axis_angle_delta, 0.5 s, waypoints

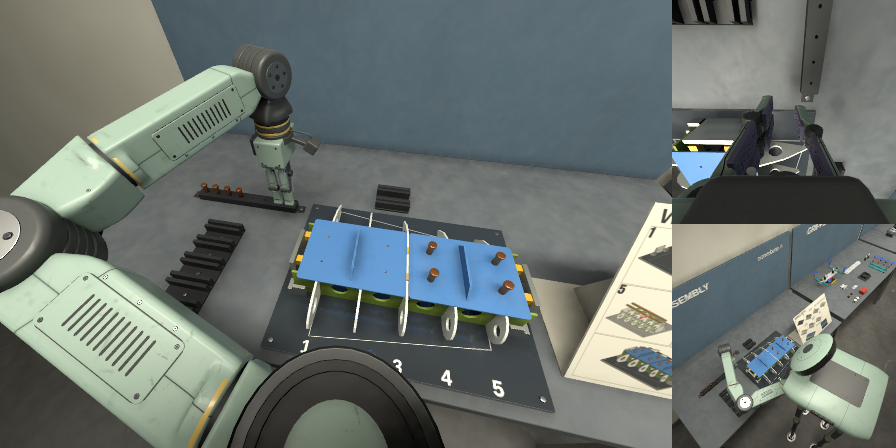R 675 113 93, -1 -1 -100, 98 -20 -1, 28. Base. Head 0 49. Camera 235 0 482, 66 0 -75, 0 -100 0

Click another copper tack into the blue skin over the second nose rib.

position: 7.6 14.5 -2.9; rotation: 0.73 -0.67 0.12 0.6
base: 0.0 0.0 0.0
